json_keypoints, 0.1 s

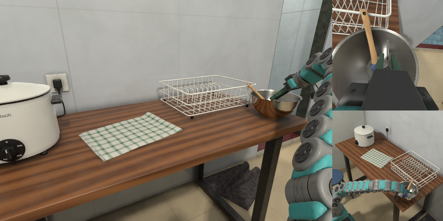R 616 -507 80, 71 -7 -70, -4 -100 5, 20. Camera 61 345 341, 84 -42 -34, -45 -89 -1
{"arm": {"points": [531.3, -498.4, 164.3, 616.9, -487.0, 78.6, 615.1, -526.5, 80.8]}}

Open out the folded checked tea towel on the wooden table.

{"arm": {"points": [520.5, -492.8, 180.8, 606.1, -481.4, 95.2, 604.4, -520.9, 97.3]}}
